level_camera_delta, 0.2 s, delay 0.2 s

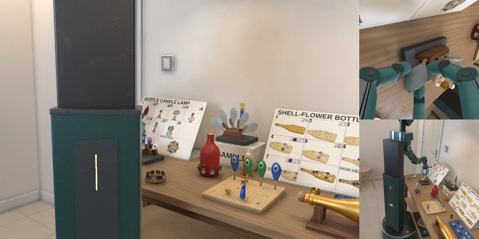R -201 336 1529, 45 76 -47, 15 -58 -80, 31, tips 0 -24 152, 21 12 152, -21 12 153. Base. Camera 424, 0 16 99, 100 -2 0

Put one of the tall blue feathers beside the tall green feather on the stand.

R508461490500500500501t500499500i500500500m500500500 B500500500
